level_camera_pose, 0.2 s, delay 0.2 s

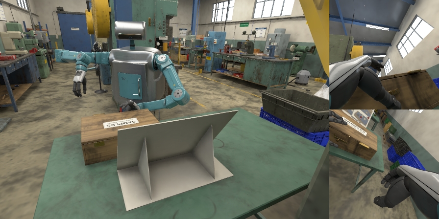R -503 339 1050, 1 100 0, -11 0 -99, 41, tips 15 19 125, 21 74 125, 4 74 125. L -227 404 897, -47 28 -83, -18 90 40, 96, tips 15 12 123, 21 -106 124, 4 -106 125. Base. Camera 502, 1 38 92, 100 -2 0
R374585512501600500489500401041t500500500i500500500m500500500 L443601474453528417482590540096t500500500i500500500m500500500 B500500500

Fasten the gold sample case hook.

Rm500500499 L448601473453528417482590540096
